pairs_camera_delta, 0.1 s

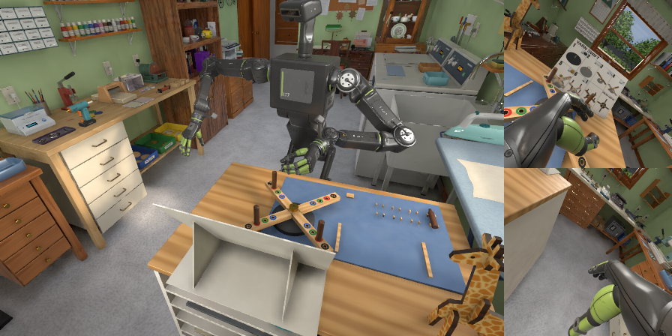R -297 -99 1313, 3 83 56, -54 48 -69, 96, tips 15 -12 123, 21 106 124, 4 106 125, -13 107 122, -28 104 102. L 121 -13 915, -95 30 10, -9 -56 82, 34, tips 15 -22 125, 24 -71 125, 7 -71 125, -10 -40 66, -22 -39 59. Base. Camera 1503, -3 -83 -56

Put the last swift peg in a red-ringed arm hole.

R: position x=+0 y=+0 z=+0 thumb thumb_x=+0 thumb_y=+0 thumb_z=+0 | L: position x=+32 y=-6 z=-14 rotation rx=+2.8 ry=-0.2 rz=-5.2 grip=-1 thumb thumb_x=+0 thumb_y=+0 thumb_z=+0 index index_x=+0 index_y=+0 index_z=+0 middle middle_x=+0 middle_y=+0 middle_z=+0 ring ring_x=+0 ring_y=+0 ring_z=+0 little little_x=+0 little_y=+0 little_z=+0 | base forward=+0 left=+0 turn_left=+0.0
